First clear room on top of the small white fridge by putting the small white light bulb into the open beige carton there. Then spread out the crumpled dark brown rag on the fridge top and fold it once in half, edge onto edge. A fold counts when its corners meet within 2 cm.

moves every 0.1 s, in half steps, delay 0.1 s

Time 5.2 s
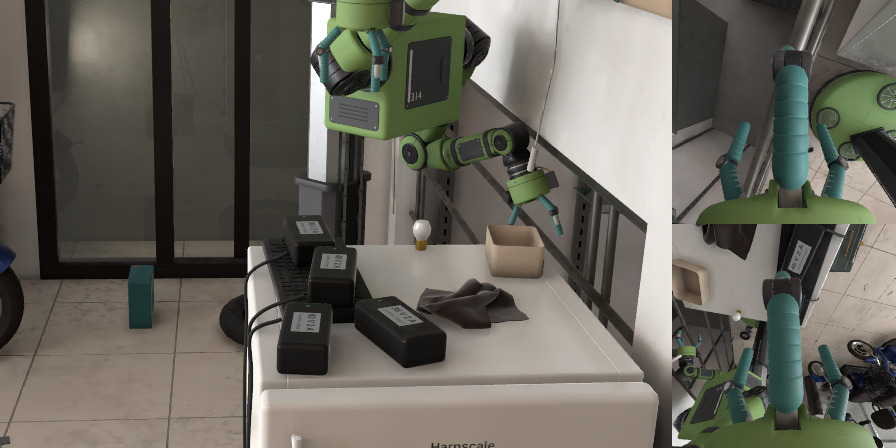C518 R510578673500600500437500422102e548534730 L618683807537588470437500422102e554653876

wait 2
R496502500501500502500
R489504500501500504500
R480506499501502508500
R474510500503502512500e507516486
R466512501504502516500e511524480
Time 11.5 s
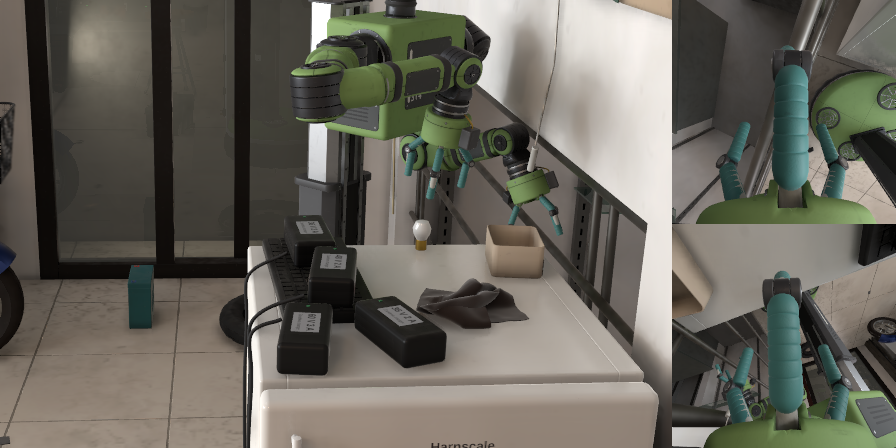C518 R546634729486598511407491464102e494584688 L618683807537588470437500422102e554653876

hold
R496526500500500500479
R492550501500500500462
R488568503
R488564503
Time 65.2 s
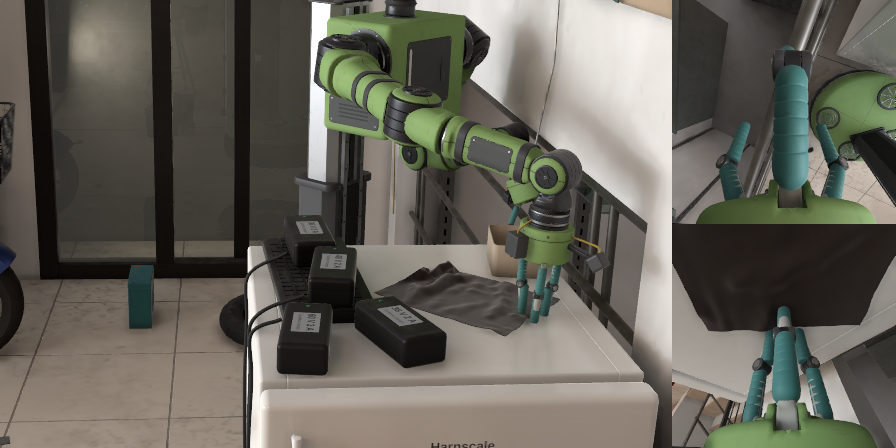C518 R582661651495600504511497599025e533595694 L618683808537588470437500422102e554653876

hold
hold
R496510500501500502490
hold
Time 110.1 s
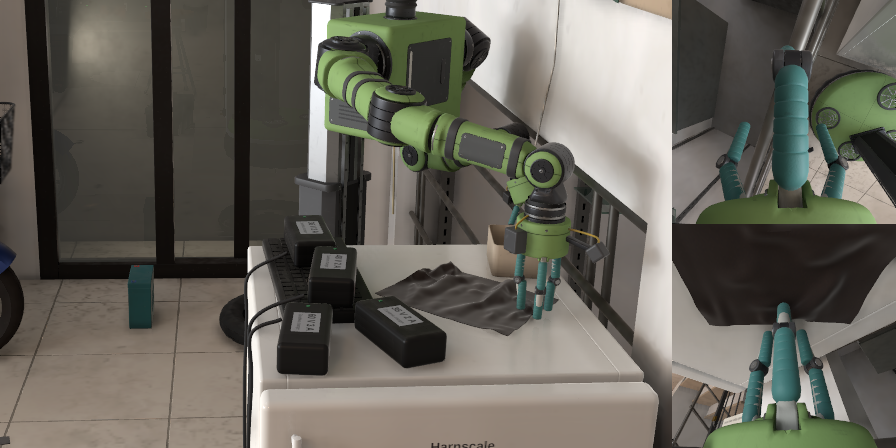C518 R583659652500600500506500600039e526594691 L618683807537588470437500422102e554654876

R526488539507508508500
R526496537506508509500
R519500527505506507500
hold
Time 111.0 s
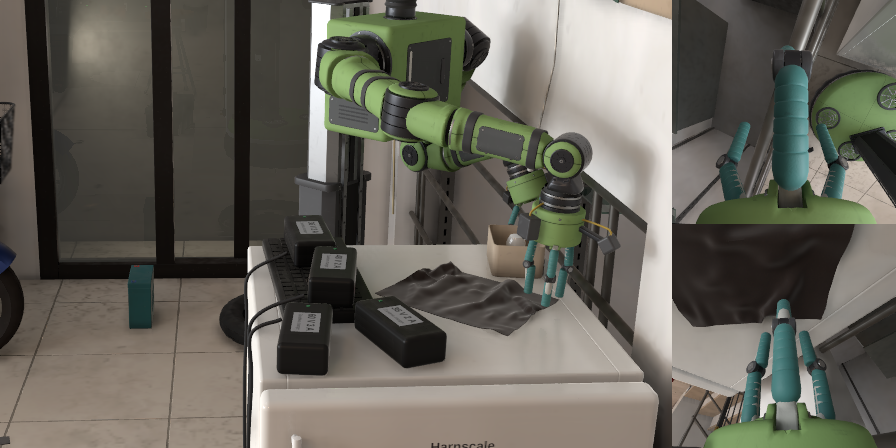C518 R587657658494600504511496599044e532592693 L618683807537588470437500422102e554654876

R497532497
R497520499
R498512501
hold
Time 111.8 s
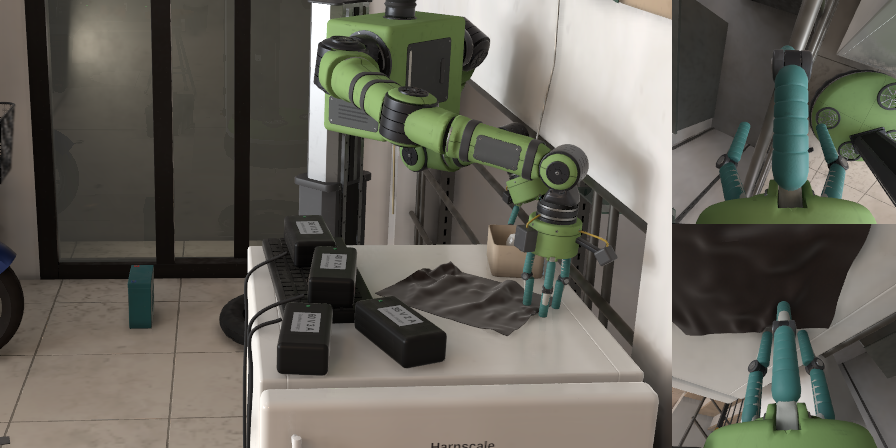C518 R587661658495600503511497599036e531595693 L618683808537588470437500422102e554654876

R498510501501500502492
hold
hold
hold
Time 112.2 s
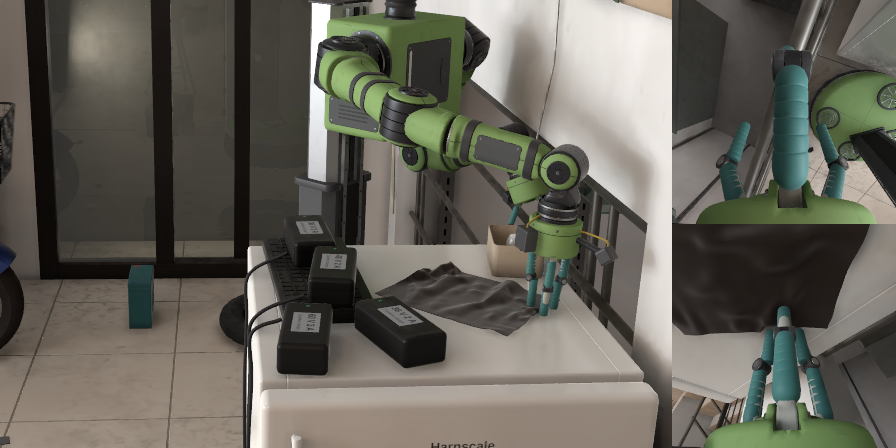C518 R587661658495600503511497599028e531595693 L618683808537588470437500422102e554654876

R496510500501500502490
hold
hold
hold
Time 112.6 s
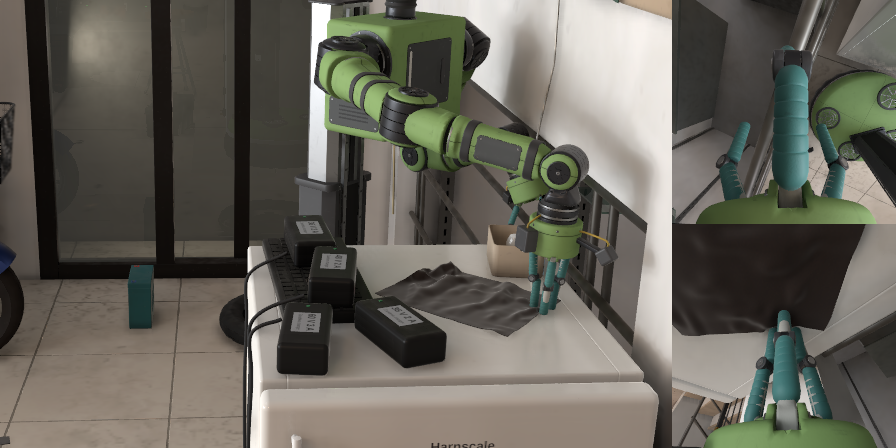C518 R587662658495600503511497599019e531595693 L618683808537588470437500422102e554654876

R495510498501500504493
hold
R497510499
R497510499501500502494
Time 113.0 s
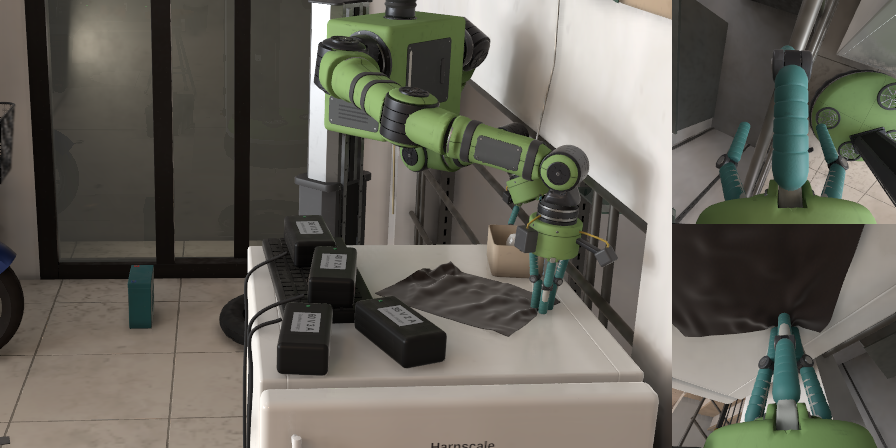C518 R587662658495600504511497599012e532595694 L618683808537588470437500422102e554654876

hold
R497510499
hold
hold
R497510499500500500508
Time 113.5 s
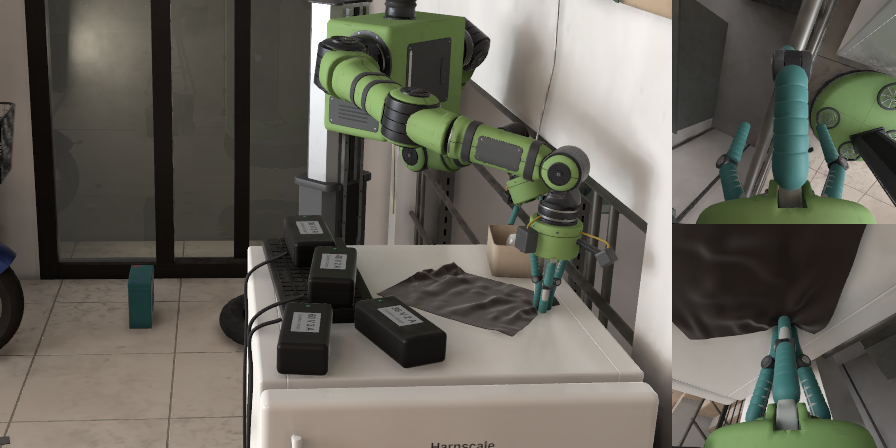C518 R587662658494600504511497599005e532595694 L618683808537588470437500422102e554654876

hold
hold
hold
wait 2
R487496505499500498500
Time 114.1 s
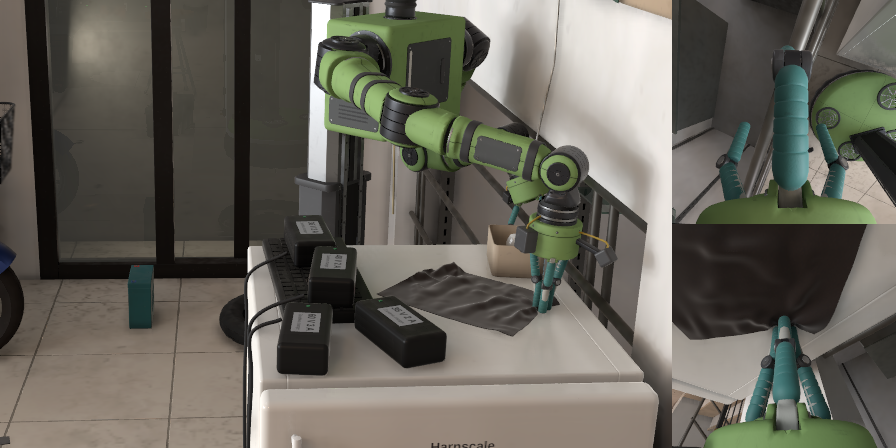C518 R587662658495600504511497599005e532595693 L618683808537588470437500422102e554654876

R477480513495500493500e438480475
R466466522491500488500e405470467
R461456531490500485500
R453460538489500483500
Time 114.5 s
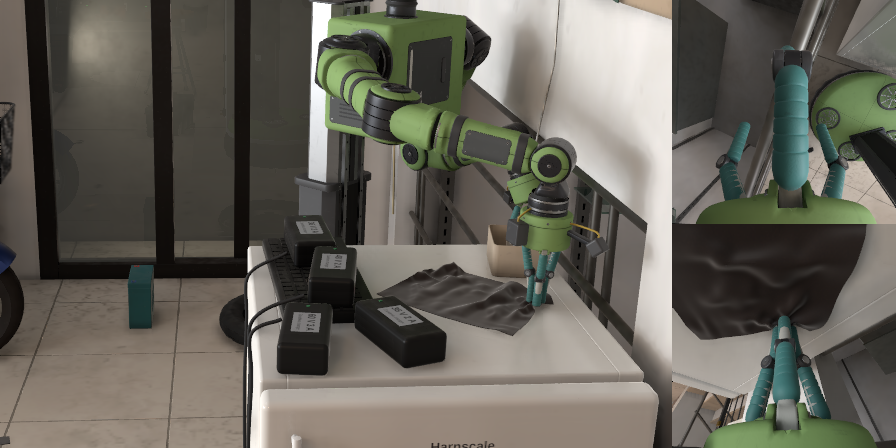C518 R584659660499600500511500599005e524593690 L618683807537588470437500422102e554653876

R452464541486500482500
R453472538485500480500
R460476533486500482500
R472484522
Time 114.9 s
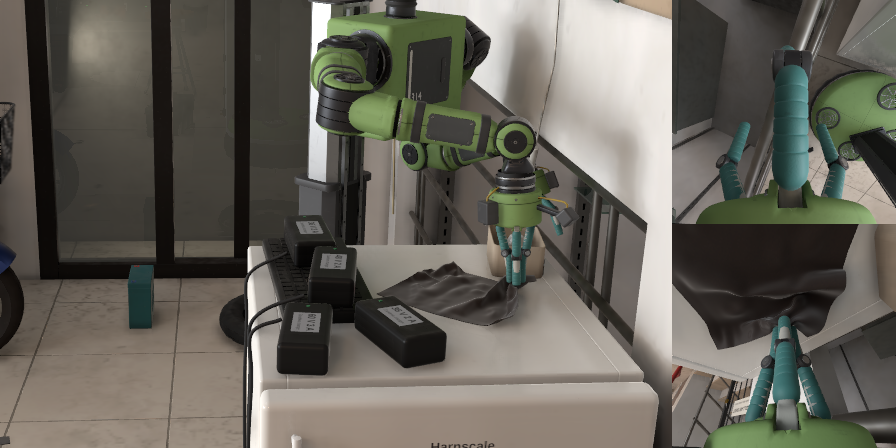C518 R576653667509599491511508599005e505589687 L618683807537588470437500422102e554653876

R486490512
R497498503
hold
hold
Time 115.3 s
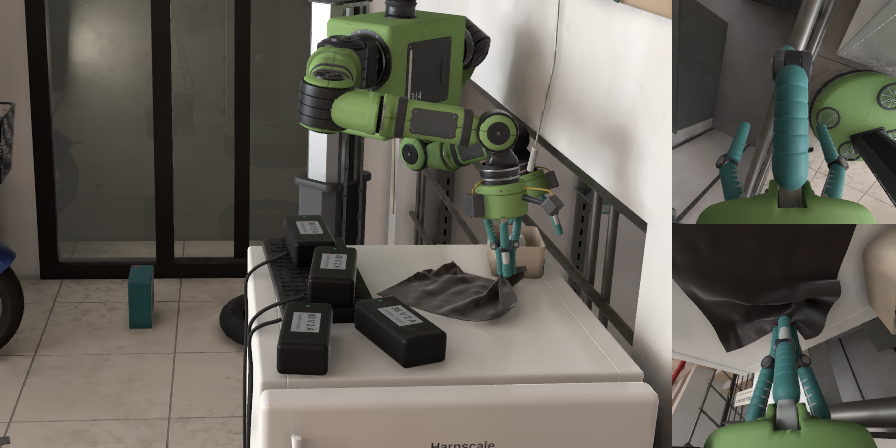C518 R573651669513599489512509599005e497588688 L618683807537588470437500422102e554653876

hold
R498500501499500498500
R500500500
hold
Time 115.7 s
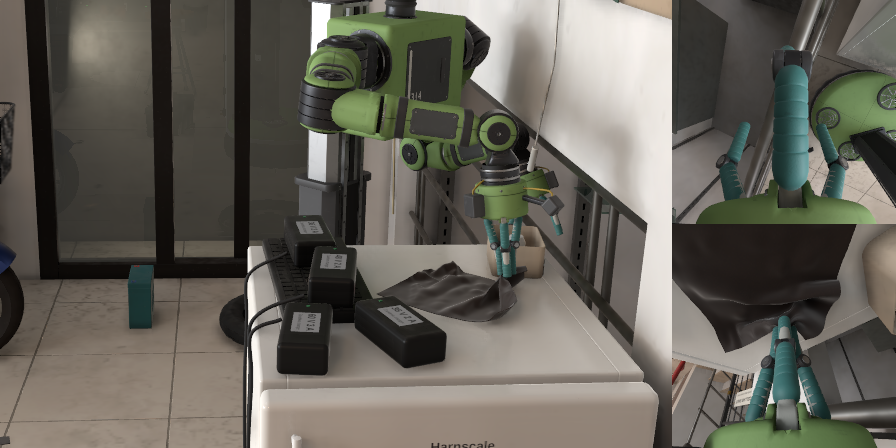C518 R573651669513599489512510599005e497588688 L618683807537588470437500422102e554653876

hold
R481494507486490497500
R464488517473480496500
R446482526463476489500
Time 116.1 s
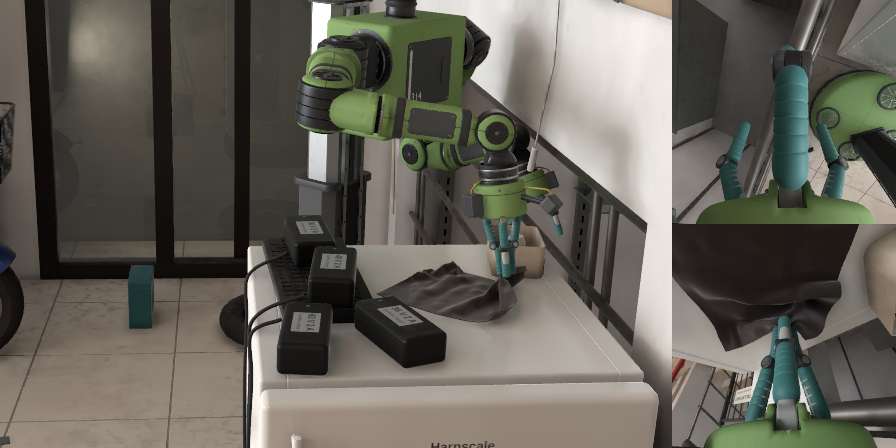C518 R572651669514598486509513599005e496588688 L618683807537588470437500422102e554653876

R440482533465482484500
R441488536476500473500
R445496539490516463500
R451500539500524457500
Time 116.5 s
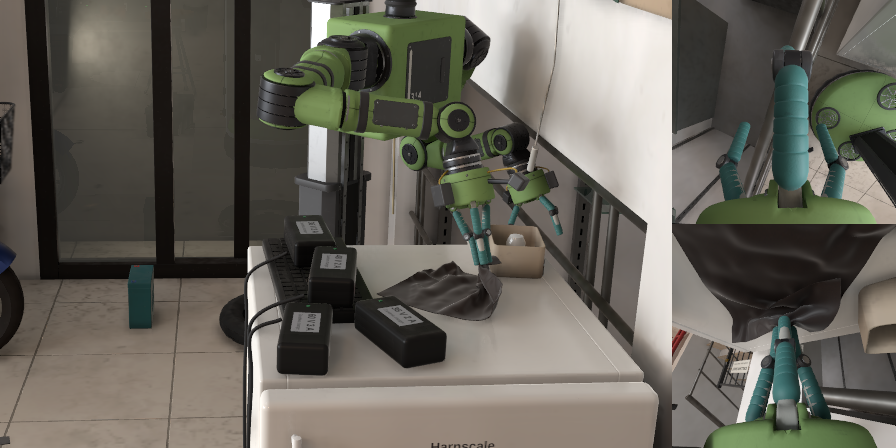C518 R562648675526591469504531595005e480588691 L618683808537588470437500422102e554653876

R455500538504524457500
R467500526503516469500
hold
R497500503
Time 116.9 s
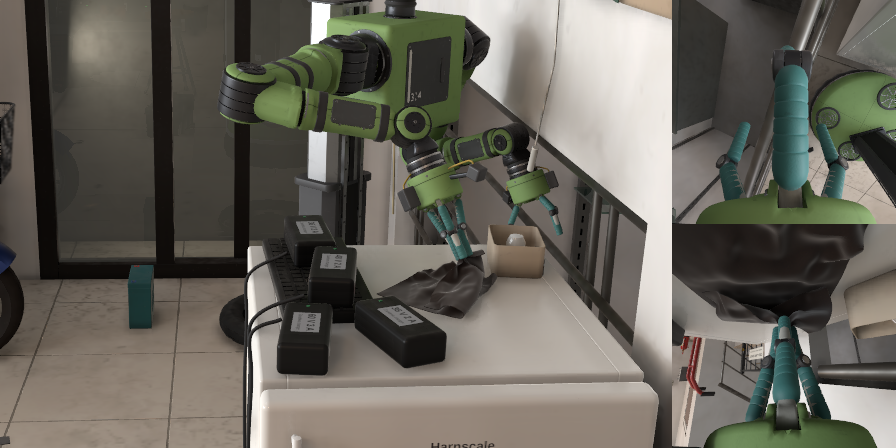C518 R555648680542584466523527594005e464588698 L618683808537588470437500422102e554653876

hold
R502500499
hold
hold
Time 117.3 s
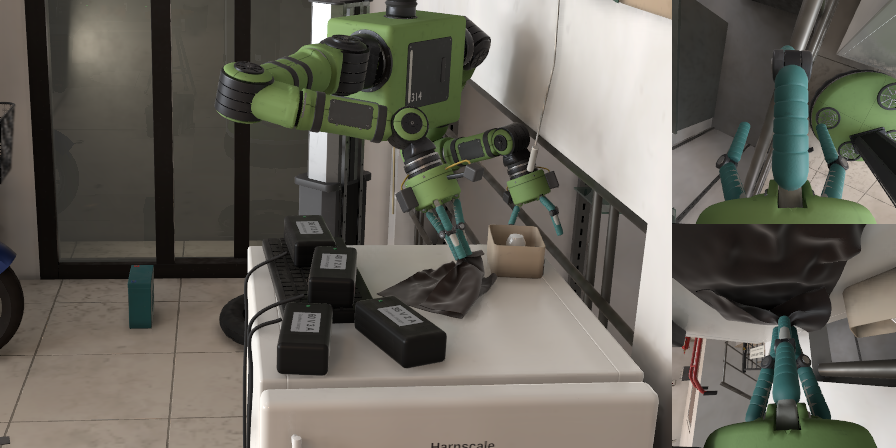C518 R555648681543584466523526594005e462587699 L618683807537588470437500422102e554653876

hold
R490508513501494508500
R478514526501488514500
R465520538502480521500
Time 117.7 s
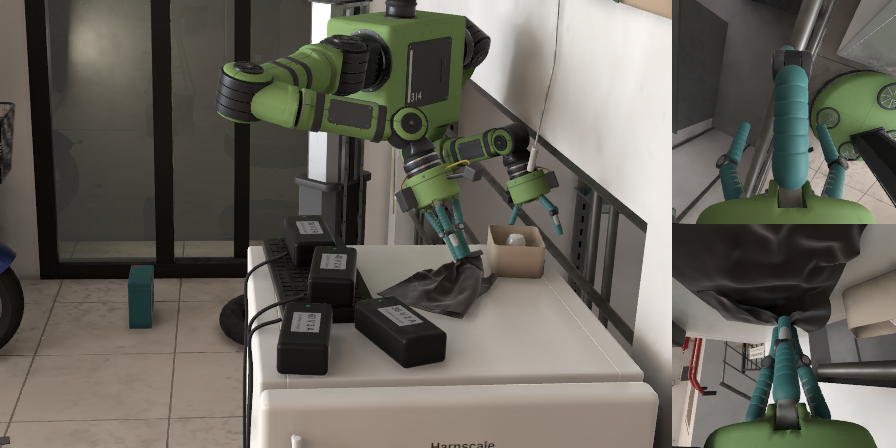C518 R554649682541585467520527594005e462587699 L618683807537588470437500422102e554653876

R463522541503478523500
R464522540504478522500
R469520536504480520500
R480514525
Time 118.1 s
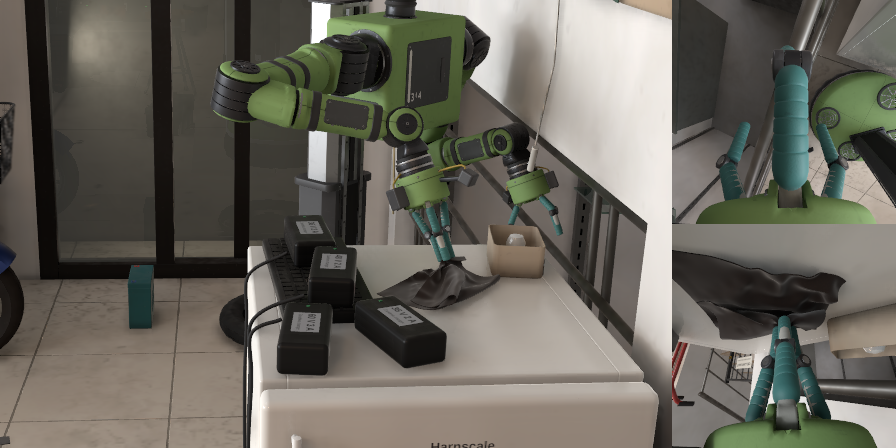C518 R549652688535590472507527596005e461587700 L618683807537588470437500422102e554653876

R488508513
R495502504501498502500
hold
hold
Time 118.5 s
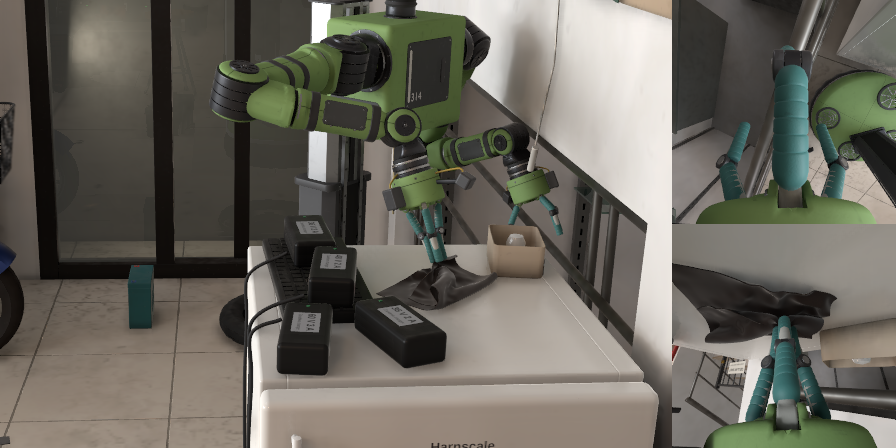C518 R546654690532591474501527596005e460587701 L618683807537588470437500422102e554653876

R502500499
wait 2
R491506510507504506500
R484514519513508512500
R482520525517510515500
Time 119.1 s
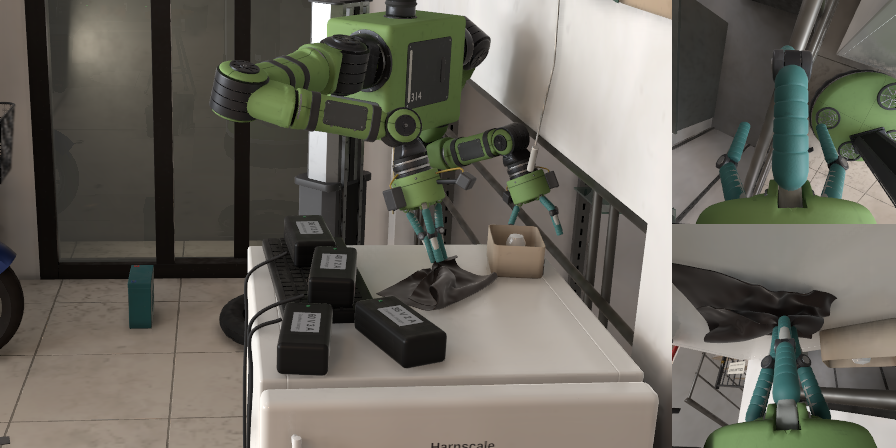C518 R546654691531592475501526597005e460587700 L618683807537588470437500422102e554653876

R485524521514510514500
R491518514
R494512507504504505500
R497504503
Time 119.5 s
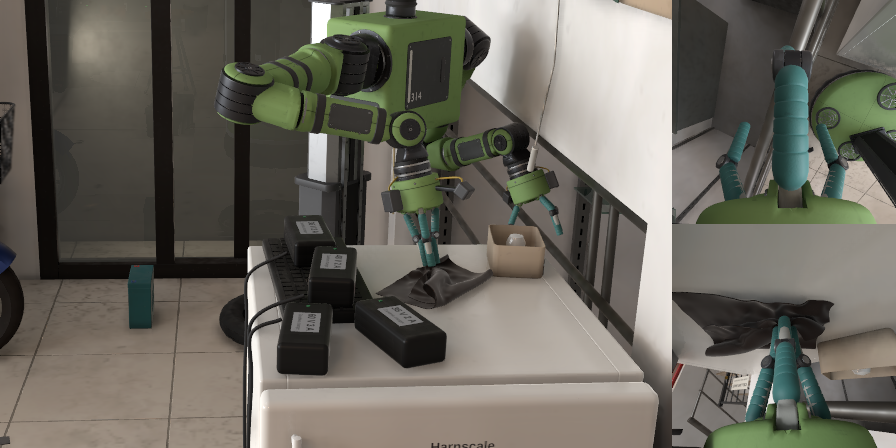C518 R544657694523595481505518598005e462588699 L618683807537588470437500422102e554653876

hold
hold
hold
R501492502502500499500
R498486505503500501500
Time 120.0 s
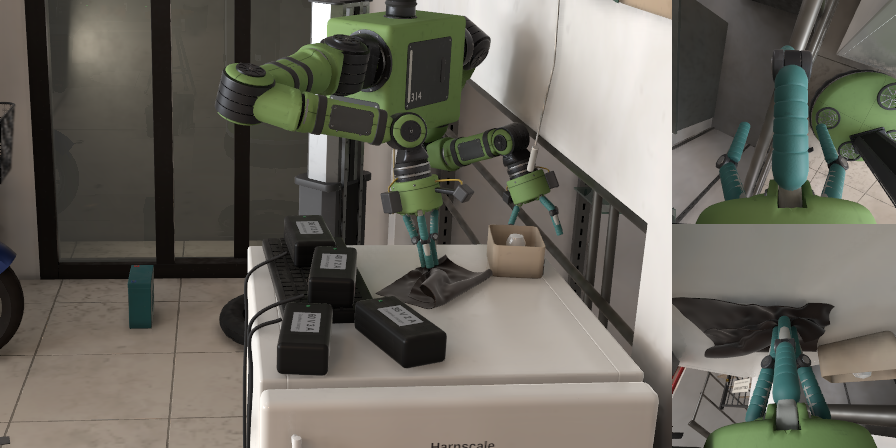C518 R543658694522596481506518598005e463588699 L618683807537588470437500422102e554653876

R497488510504500505500
R494498513506500509500
hold
hold
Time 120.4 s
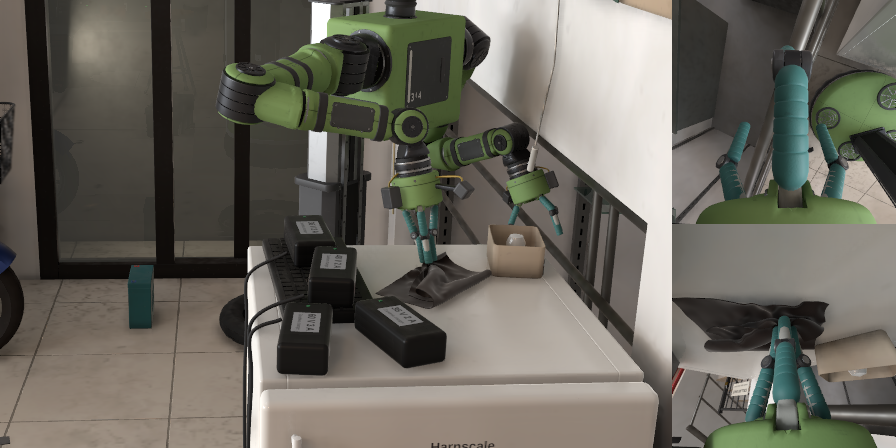C518 R543656696520597484505516599005e463588699 L618683808537588470437500422102e554653876

R498502501503500501500
hold
hold
hold
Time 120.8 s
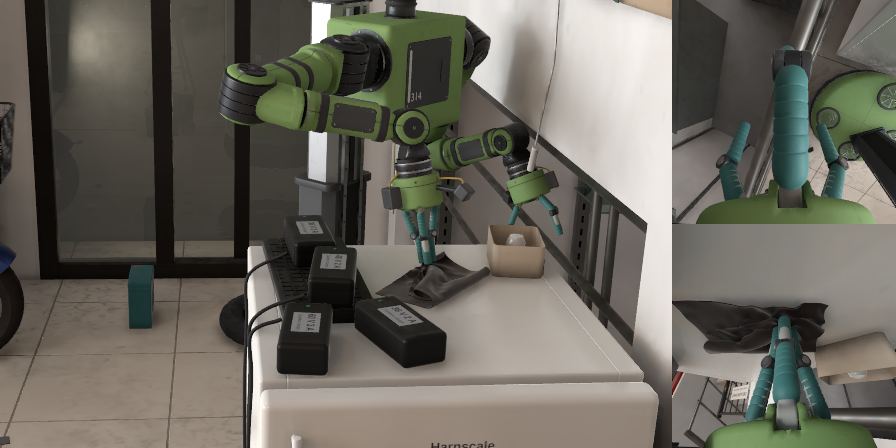C518 R543657696519597485505514599005e464588698 L618683807537588470437500422102e554653876

hold
R500500500500500500511
hold
hold
hold
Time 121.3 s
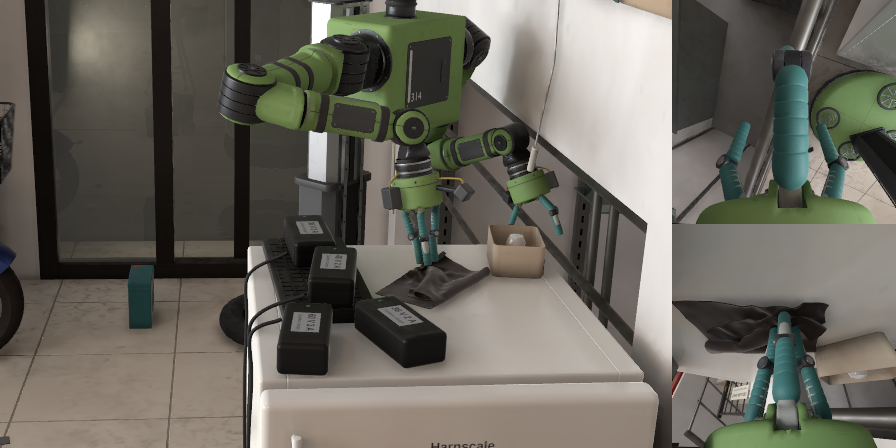C518 R543657696519597485505514599017e464588698 L618683807537588470437500422102e554653876

R500492500
R498478501
R500462500
R501452497501500502500
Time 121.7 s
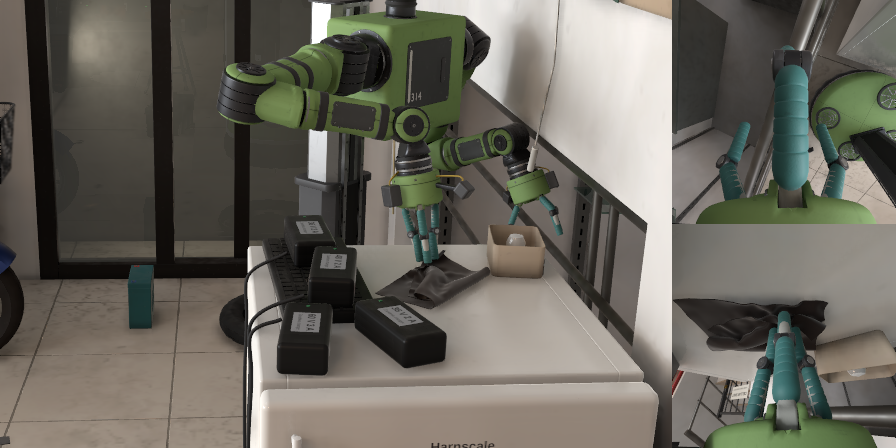C518 R542654696519597485505514599016e463587699 L618683807537588470437500422102e554653876

R503450492
R509448484504500505500
R509458484504500505500
R508474488
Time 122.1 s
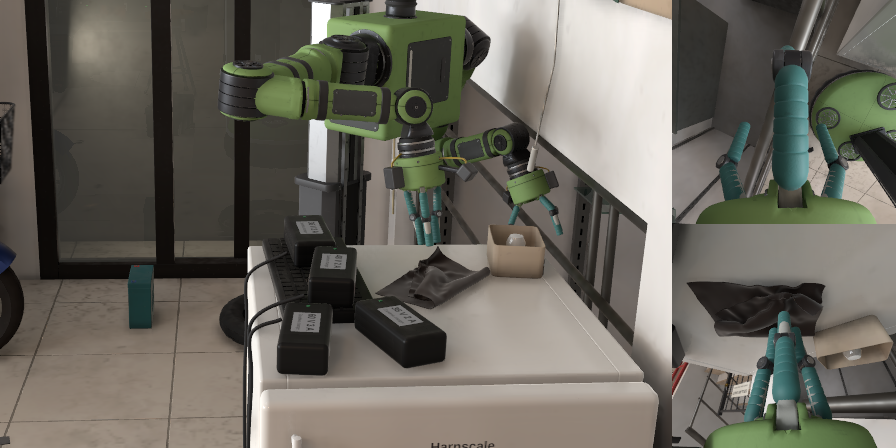C518 R543645695517598487505513599016e464586698 L618683807537588470437500422102e554653876

hold
hold
hold
R487506484498466505504
R476510467494432513508
